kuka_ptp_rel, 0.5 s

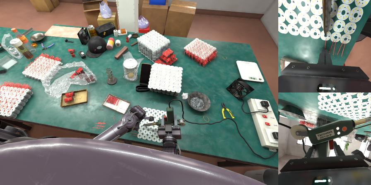R joints -6 28 -71 92 65 -5 7, 405 -98 896, 97 5 -22, -12 94 -31, 54. L joints -3 10 -36 85 7 -83 125, 358 103 767, -1 15 -99, -100 -9 -1, 0. Torso joints 871. Base. Head 12 58. Camera 121 14 1567, 52 11 -85, 21 -98 0

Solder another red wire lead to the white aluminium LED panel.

R: GRIP(44.5)
L: PTP_REL {A1 -0.32, A2 0.35, A3 0.06, A4 1.28, A5 0.13, A6 -0.83, A7 -0.15}
L: GRIP(0.0)
